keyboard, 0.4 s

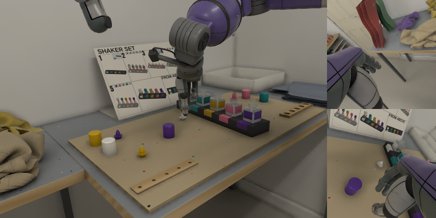R 49 211 669, 0 100 0, 8 0 100, 23, tips 15 28 124, 23 66 125, 6 66 125, -10 40 66. L -106 -13 201, 0 100 -1, 99 0 -11, 96, tips 15 12 123, 21 -106 124, 4 -106 125, -13 -107 122. Base. Camera 318, -2 30 95, 100 5 0

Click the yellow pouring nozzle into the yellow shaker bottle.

R> a72 f22 s51 x1 thumb 0 0 -1
